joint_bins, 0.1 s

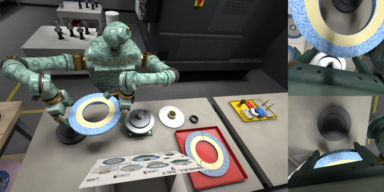R joints 138 51 -101 99 -98 113 -76, 520 -237 174, 0 18 -98, -100 4 1, 110. L joints 121 15 -79 83 -112 119 119, 529 7 177, -3 -19 -98, -100 4 2, 110. Torso joints 182. Base. Camera 928 -13 731, -64 21 -74, 21 97 10

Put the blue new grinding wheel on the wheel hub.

125 118 131 126 130 123 139 255 128 140 128 134 128 131 122 255 128 128 128 128
